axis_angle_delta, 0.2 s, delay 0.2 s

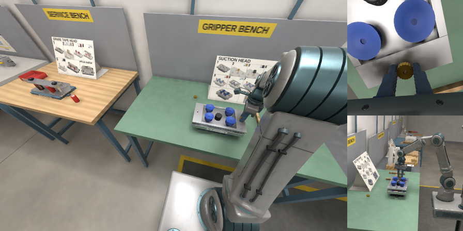R 486 -94 106, 1 0 -100, 96 -26 1, 25. Base. Head 14 49. Camera 0 169 589, 64 16 -75, 25 -97 0

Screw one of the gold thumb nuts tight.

position: -0.1 0.0 -0.1; rotation: 0.00 0.00 -1.00 22.3; gripper: 0.0
base: 0.0 0.0 0.0
head: -0.1 0.0
